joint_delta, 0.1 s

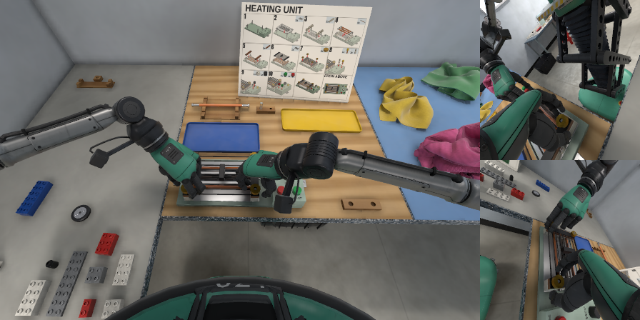R joints 48 52 -75 123 48 -51 13, 353 -39 867, -1 0 -100, 51 86 -1, 38, tips 15 21 124, 24 73 125, 7 73 125, -10 40 66, -21 39 60. L joints 56 54 -74 103 103 -72 -83, 358 138 868, 0 0 -100, 52 86 0, 37, tips 15 -20 124, 24 -72 126, 6 -73 125, -10 -40 66, -22 -39 59. Torso joints 317. Base. Head 0 52. Camera 99 0 1362, 57 0 -82, 0 -100 0

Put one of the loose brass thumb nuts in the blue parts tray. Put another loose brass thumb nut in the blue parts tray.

R404452549550241342833501t500500500i500500500m500500500r500500500l500500500 L554413459426501345309501t500500500i500500500m500500500r500500499l501501500 B500500500
